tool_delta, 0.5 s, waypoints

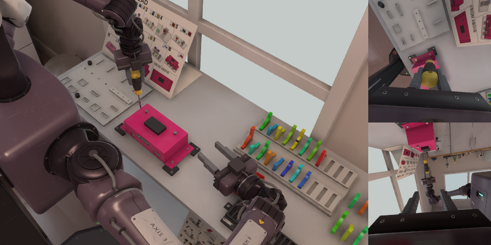R 69 801 553, -62 6 78, -78 -4 -62, 50. L -161 841 874, 0 100 -1, 94 0 34, 31. Base. Camera 1038, 0 77 63, 100 0 0

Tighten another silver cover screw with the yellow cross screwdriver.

R500500500 L500503501500500370469 B500500500
